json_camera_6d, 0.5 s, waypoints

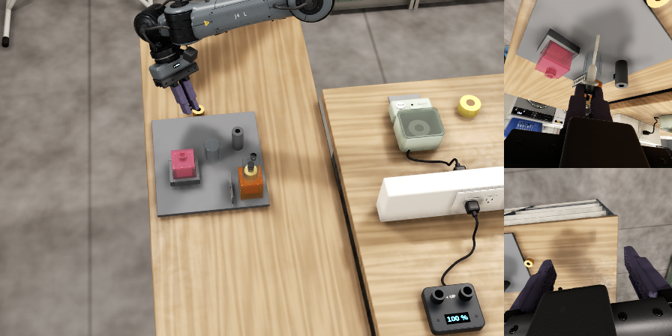R -297 -464 1797, -1 57 82, -21 -80 56, 94. L -144 -142 1718, 34 85 41, 79 -49 37, 11. Base. Camera 1474, 1 -57 -82
{"right": {"position": [-0.297, -0.464, 1.797], "rotation": [-0.977, 0.168, -0.134, -0.214, -0.803, 0.556], "gripper": 0.094}, "left": {"position": [-0.144, -0.142, 1.718], "rotation": [-0.512, -0.196, 0.837, 0.788, -0.495, 0.366], "gripper": 0.011}, "base": [0.000, 0.000, 0.000]}

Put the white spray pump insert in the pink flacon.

{"right": {"position": [-0.297, -0.464, 1.797], "rotation": [-0.977, 0.168, -0.133, -0.214, -0.803, 0.556], "gripper": 0.094}, "left": {"position": [-0.156, -0.097, 1.643], "rotation": [-0.059, 0.073, 0.996, 0.996, -0.061, 0.064], "gripper": 0.000}, "base": [0.000, 0.000, 0.000]}
